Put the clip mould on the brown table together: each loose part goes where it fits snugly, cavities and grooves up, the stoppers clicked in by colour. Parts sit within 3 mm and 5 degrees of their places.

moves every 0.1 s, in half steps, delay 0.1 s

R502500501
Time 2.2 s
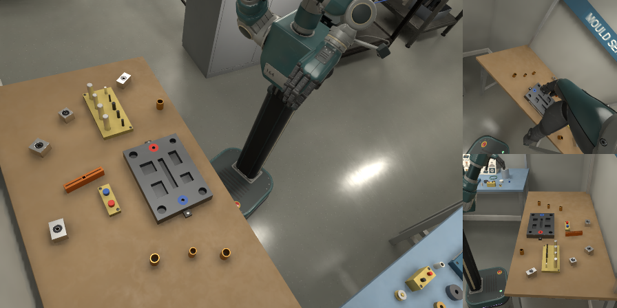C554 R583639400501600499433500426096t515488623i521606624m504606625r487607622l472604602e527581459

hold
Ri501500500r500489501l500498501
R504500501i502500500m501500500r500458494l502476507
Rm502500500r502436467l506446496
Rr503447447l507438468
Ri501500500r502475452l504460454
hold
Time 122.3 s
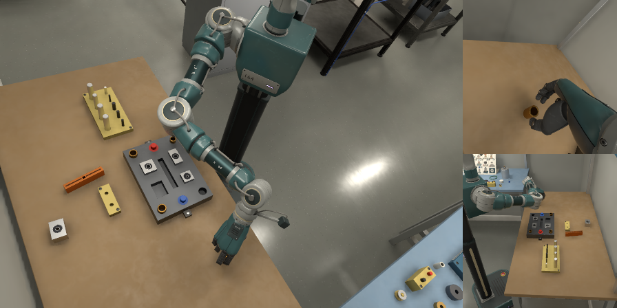C554 R548730319500600500451500413041t515519625i523574625m507574626r490540566l478539559e500680400

R499516504
R499524504e499506504
R501526503t500504499i500498500m499496499e501506503
R501520503t500506499i500496500m499494499
R503510503t500505500i500496500
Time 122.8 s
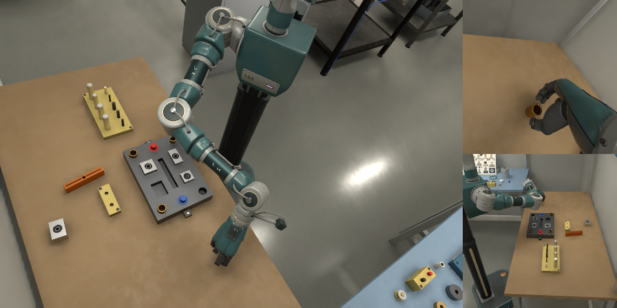C554 R547736320500600500451500413038t515520624i523573625m506572625r490540566l478539559e500682401

R502502501t500503500i500496500m500495500
Rt500503500i500496500m500496500
Rt500503500i500496500m500496500
Rt500503500i500496500m500496500
Rt500503500i500496500m500496500
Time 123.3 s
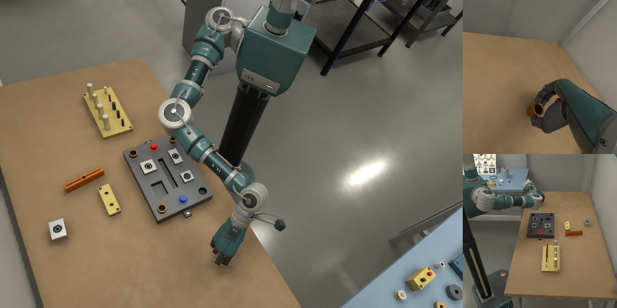C554 R547737320500600500451500413025t515526624i523567625m506565625r490540566l478539559e500682401

Rt500499500i500496500m501500500
Ri500495500m500501500
Rt500502500i500499500m500499500
Rt500509498i500499499m500496499r500500499l501500499
Rr500500497l501500497
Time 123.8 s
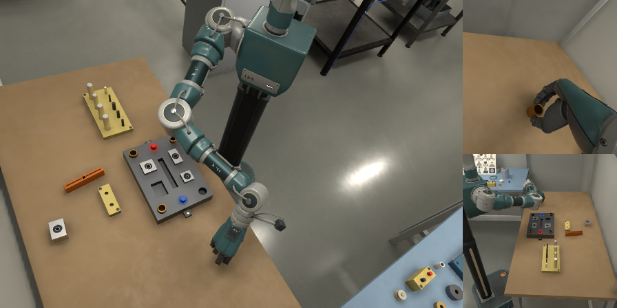C554 R547736320500600500451500413024t515525624i524564626m506564625r490540566l478539559e500682401

Ri500498499
Ri499497499m500496498r500500497
Rt500508498i499496499m499495498r500500497l500500498
Rl500500498
Rr500500497l501501498
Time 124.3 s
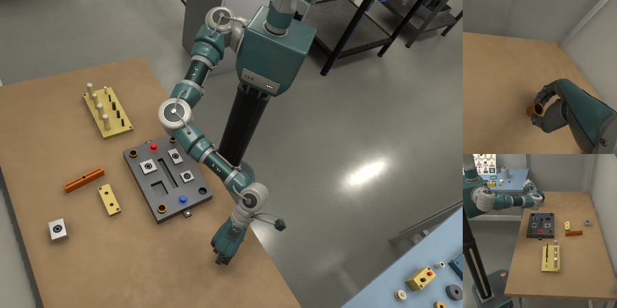C554 R547737320500600500451500413021t516527624i523564625m506563625r490540561l479540555e500682401

Rr500500497l501501498
hold
R501496503t500508498r500501498l500500498
R501482503
R500464506
R495446519i500496499r499501499l500501499
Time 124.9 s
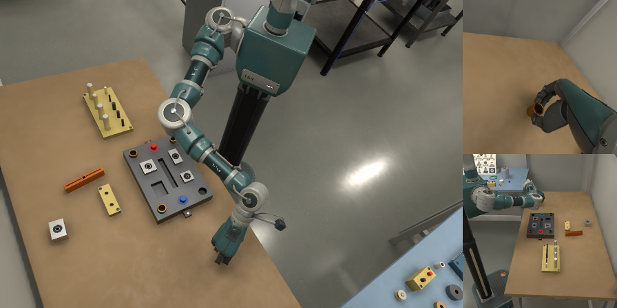C554 R547735320500600500451500413021t516528624i523564625m506563625r490540558l479540552e500682401

R488438536t500509498
R477440560t500510498i499495499m500494498r500501499e444478517
R469452580t500511498i499494499r500501499l500501499
R464470595
R462484601t500512497m500493497r500501499
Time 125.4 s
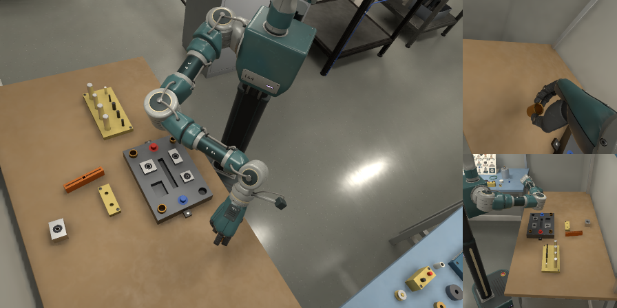C554 R543721331500600499451499413021t516528624i523564625m506563625r490542557l478542551e488677404

R461494603r500501499
R463500604e434506554
R464504600e438504556
R466508594e444504556
R473514577502500501500
